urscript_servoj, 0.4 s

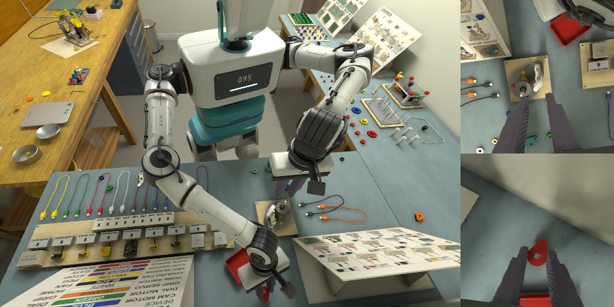R joints 86 19 -101 55 -98 63 38, 680 -162 41, 32 1 -95, 4 -100 0, 27. L joints 114 -2 -99 59 115 -94 43, 500 -38 262, 0 0 -100, -29 -96 0, 26. Torso joints 368. Base. Camera 663 -285 782, -53 25 -81, 40 92 2
servoj([1.4998, 0.3245, -1.7551, 0.9552, -1.7090, 1.1008, 0.6616]) # right
rq_move(200) # right
servoj([1.9828, -0.0324, -1.7360, 1.0336, 2.0130, -1.6385, 0.7518]) # left
rq_move(204) # left
set_torso([0.368])
set_base([0.000, 0.000, 0.0000])

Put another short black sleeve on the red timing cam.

servoj([1.6060, 0.4232, -1.7055, 1.2152, -1.6488, 1.1833, 0.4775]) # right
rq_move(254) # right
servoj([2.0295, 0.1977, -1.7336, 1.2998, 2.0205, -1.6325, 0.7851]) # left
rq_move(196) # left
set_torso([0.369])
